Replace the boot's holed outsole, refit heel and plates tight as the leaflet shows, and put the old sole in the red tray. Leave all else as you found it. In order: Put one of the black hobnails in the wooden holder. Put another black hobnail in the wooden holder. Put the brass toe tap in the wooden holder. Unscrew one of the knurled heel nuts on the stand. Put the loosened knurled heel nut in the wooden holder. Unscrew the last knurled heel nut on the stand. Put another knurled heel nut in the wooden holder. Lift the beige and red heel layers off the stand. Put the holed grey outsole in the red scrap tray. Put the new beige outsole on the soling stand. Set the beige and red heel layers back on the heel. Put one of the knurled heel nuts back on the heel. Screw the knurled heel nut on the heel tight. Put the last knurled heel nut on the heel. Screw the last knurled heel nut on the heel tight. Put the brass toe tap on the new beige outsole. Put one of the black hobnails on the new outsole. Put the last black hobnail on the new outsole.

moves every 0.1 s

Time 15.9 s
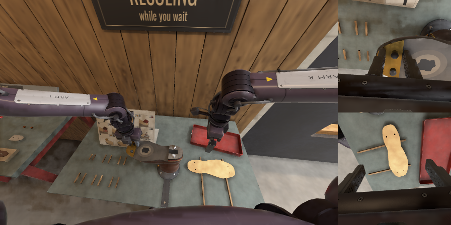C546 R544614318500600500527500596110e606520287 L452639323501600500599499490032e398531289

hold
hold
hold
hold
hold
L500496499
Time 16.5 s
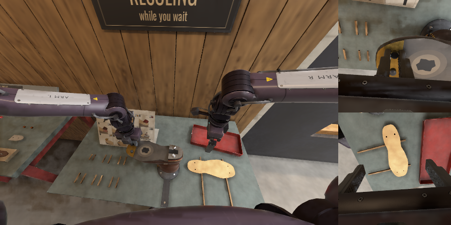C546 R544614318500600500527500596110e606520287 L452639323500600500599500490013e398531289

L500492499
L500487498
L500487498
L499492498
L499497499
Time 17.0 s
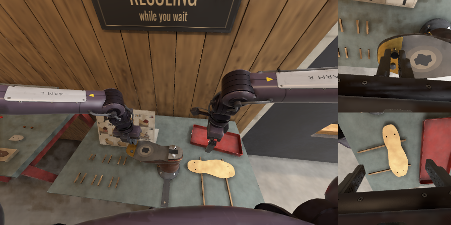C546 R544614318500600500527500596110e606520287 L452634323501600500599500490013e397529288

hold
hold
L490499494
L478500488
L466501483e470511475
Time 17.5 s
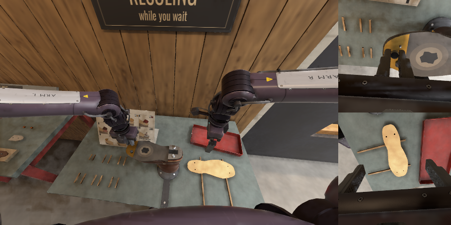C546 R543614318500600500527500596110e606520286 L447634321500600500599500490013e393529284

L459503479e465517468
L457512479e468522467
L460523481e474526470
L469535485e482530479
L477542490e490531489
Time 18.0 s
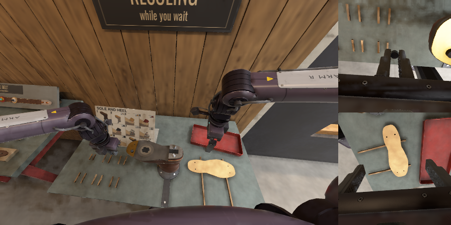C546 R544613318500600500527500596110e607520287 L427644312501600500599499490013e377542267

L484546493e496527497
Re499501501 L488548494e499526500
L492549495
L496549497
L499550498
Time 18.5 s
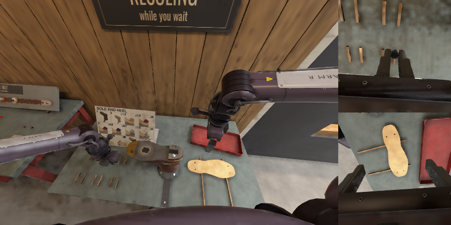C546 R544614318500600500527500596110e606520287 L420671309501600499599499490013e378556268

L500549499
L501544500
L502536500e511524508
L501525499e508520504
L500516498
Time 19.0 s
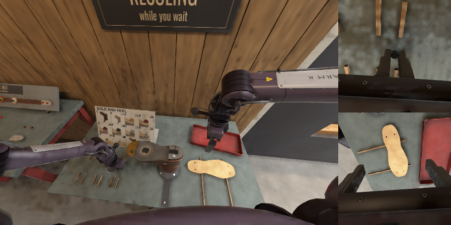C546 R544614318500600500527500596110e606520287 L420694309501600500599499490013e383569274

L500510499
L501508499500500500519
L501505499
L501501500
hold
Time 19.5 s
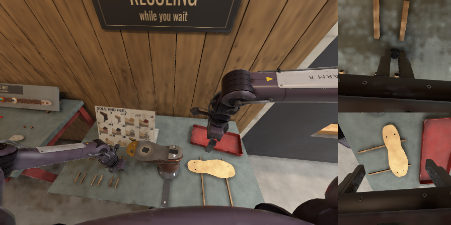C546 R544614318500600500527500596110e606520287 L420698309501600500599499490018e384571275

hold
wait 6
L501500498
hold
hold
L501488498
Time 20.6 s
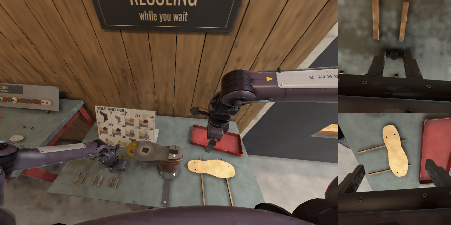C546 R544614318500600500527500596110e606520287 L421697308501600500599499489032e385571275

L501475498
L500462500
L500453500
L500449500
L500448499
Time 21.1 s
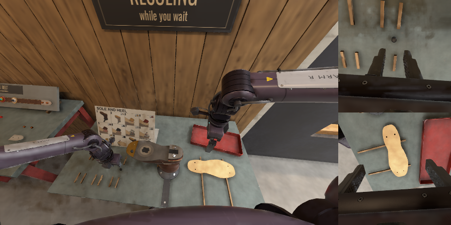C546 R544614318500600500527500596110e606520287 L421674309501600500599499490032e378561268

L503448499e492477490
L505447500
L508448501
L512449500
L516450500
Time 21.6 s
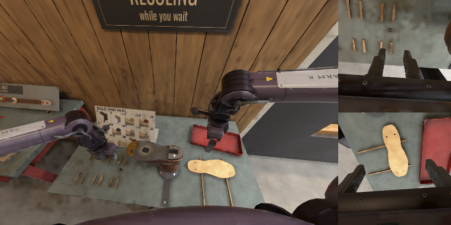C546 R544614318500600500527500596110e606520287 L424648309501600501599499490032e374550262

L519452501e504480509
L528460503e513472522
L537472504e520467531
L542486504e528473537
L543496504e528485536
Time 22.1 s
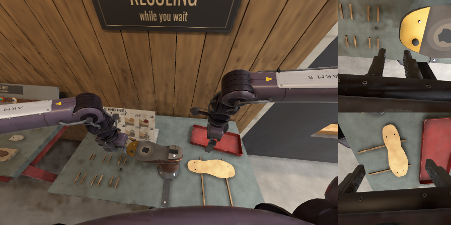C546 R544614318500600500527500596110e606520287 L443630311500600500599500490032e382536274

L535500503
L523501501
L511501500
hold
hold
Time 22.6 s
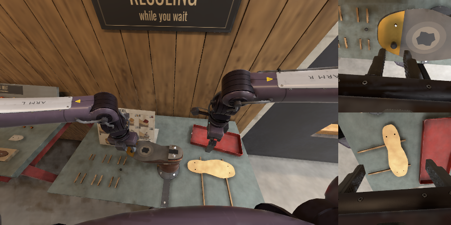C546 R544614318500600500527500596110e606520287 L452630312500600500599500490032e389535282

hold
hold
hold
L500506501
L499513502
L499515502
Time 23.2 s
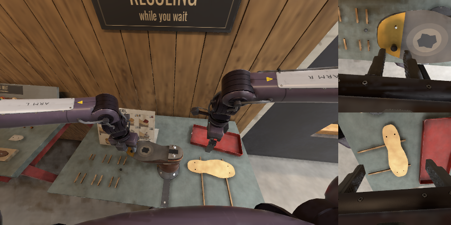C546 R544614318500600500527500596110e606520287 L451633313501600500599499490032e390537283

L500513501
L500510499
L500507498
L500503499
hold
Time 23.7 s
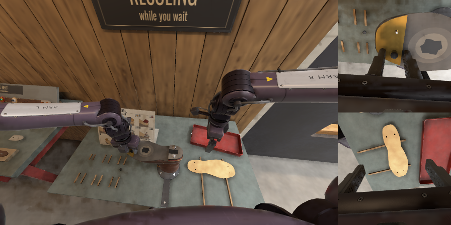C546 R544614318500600500527500596110e606520287 L451639314500600500599499490032e390539284

hold
L500500498501499500468
hold
L500499499500500500500
hold
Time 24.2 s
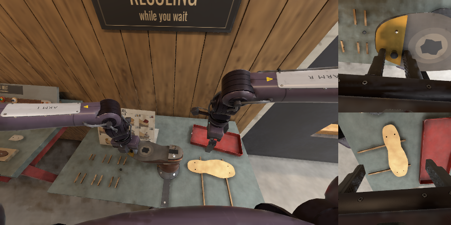C546 R544614318500600500527500596110e606520287 L452639314501600500600499490026e390539284

hold
hold
hold
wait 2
L500496499
L500492499
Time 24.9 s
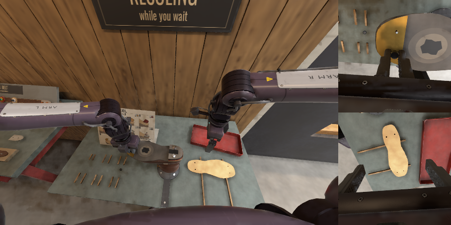C546 R544614318500600500527500596110e606520287 L451638313501600500600500490013e390539284

L500487498
L500487498
L500492499
hold
hold
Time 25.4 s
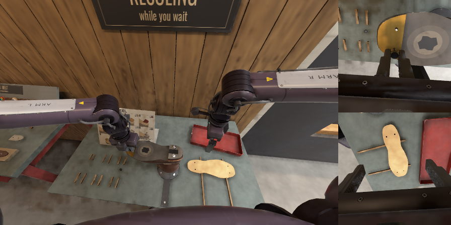C546 R544614318500600500527500596110e606520287 L451634314500600500600500490013e390537283

hold
L489499494
L477499490e486498483
L466500486
L458504483
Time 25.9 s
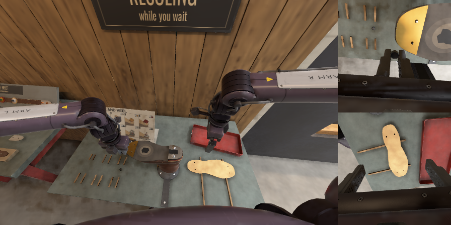C546 R544614318500600500527500596110e606520287 L440634309501600501600499490013e383537275

L457514483
L461525485
L470535488
L478542492e494521490
Re499499501 L484546494e497526496
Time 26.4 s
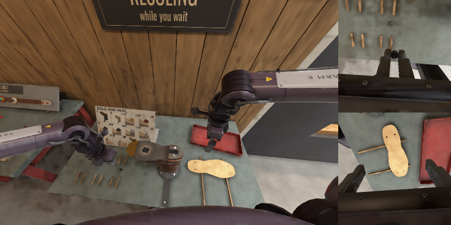C546 R544614318500600500527500596110e606520287 L423652303501600500600499490013e374547260

L489547496e501523502
L493548497
L496549498
L499549498e510525515
L501548499e511527514
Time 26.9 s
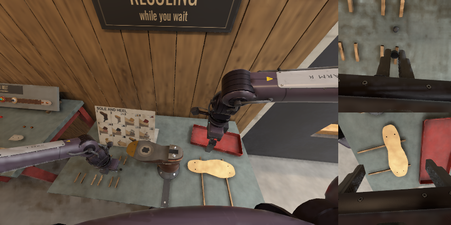C546 R544613318500600500527500596110e606520287 L420677302500600500600500490013e376559265

L501543499
L501535500
L501524499
L501515499
L501510499
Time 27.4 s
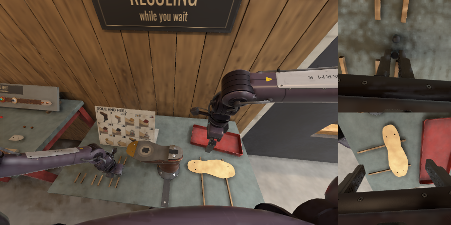C546 R544614318500600500527500596110e606520287 L420696302501600500600499490013e381569270

L500508499500500500519
L500505500
hold
hold
hold
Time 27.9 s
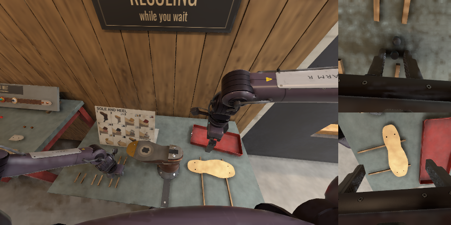C546 R544614318500600500527500596110e606520287 L420698302501600500600499490032e382570271

hold
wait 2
L501488499
L501474499500500500534
L500462499
L500453498
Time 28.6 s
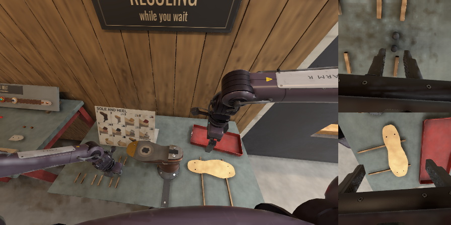C546 R544614318500600500527500596110e606520287 L420688302501600500600499490032e378565267

L500449499
L501448500e491478487
L503448500e493480489
L505448501e496484491
L508448503e498485496
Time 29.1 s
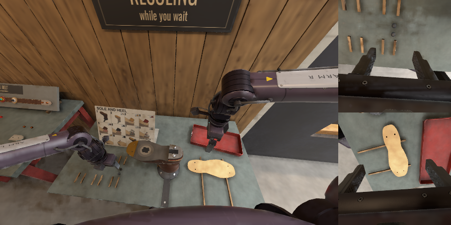C546 R544614318500600500527500596110e606520287 L421659303501600501600499490066e373554258

L512449505e500485503
Re499499501 L516451507e504485510
L521454509e509482519
L529464513e516477531
L537475517e523474540
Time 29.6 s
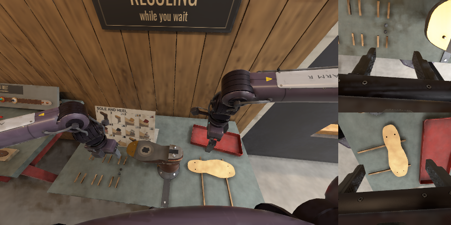C546 R544614318500600500527500596110e606520287 L431634308501600501600499490066e376544265

L540488520e530475544
L540498520e533480542
L531502514e527490531
L520501509
L510500503
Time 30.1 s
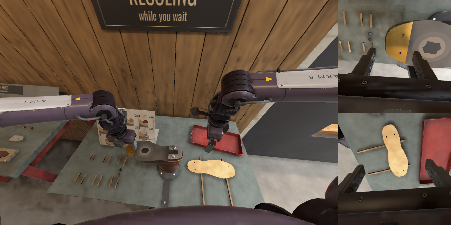C546 R543614318500600500527500596110e605520286 L449632317500600500600500490066e389535282

hold
hold
hold
hold
hold
